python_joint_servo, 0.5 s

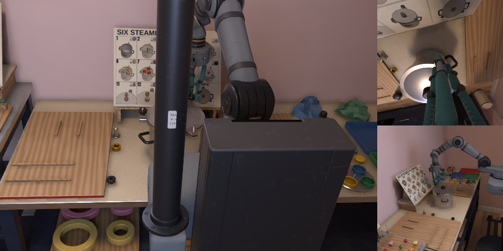R joints 15 -25 45 80 -17 64 -37, 647 31 186, 1 0 -100, 49 -87 0, 28. Torso joints 811. Base. Camera -600 219 864, 83 -12 -54, -11 -99 7
arm.servo_j([0.265, -0.429, 0.783, 1.400, -0.301, 1.111, -0.651])
arm.gripper.move(0.028)
torso.move(0.811)
base.move(0.000, 0.000, 0.000)

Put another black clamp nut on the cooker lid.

arm.servo_j([0.266, -0.430, 0.792, 1.404, -0.296, 1.096, -0.646])
arm.gripper.move(0.023)
